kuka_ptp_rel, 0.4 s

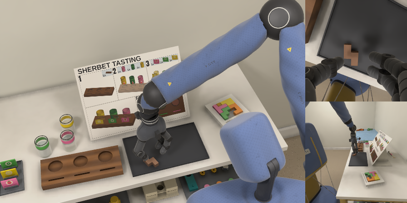R joints 138 -12 -110 112 -44 32 -87, 466 296 68, 2 0 -100, 58 -82 1, 46, tips 0 -35 177, 15 33 178, -15 33 179. Torso joints 455. Base. Camera -583 229 1389, 70 4 -71, 0 -100 -5

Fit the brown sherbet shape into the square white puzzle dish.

PTP_REL {A1 -0.38, A2 -1.70, A3 0.00, A4 -0.85, A5 -0.06, A6 0.26, A7 -0.80}
GRIP(45.8)
